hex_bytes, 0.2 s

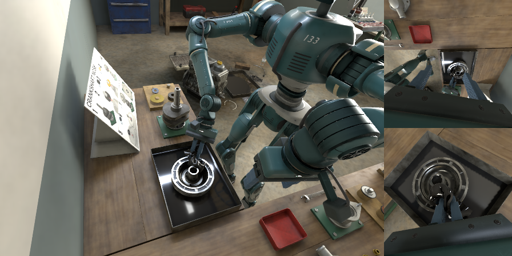R 77 624 481, -18 84 -50, -94 0 35, 13. L 199 366 225, -2 98 21, -100 0 -8, 76. Base. Camera 699, 7 70 71, 99 -11 0

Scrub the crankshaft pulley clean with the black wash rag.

93F9718C7800800800EE6800800800800800800504800800800
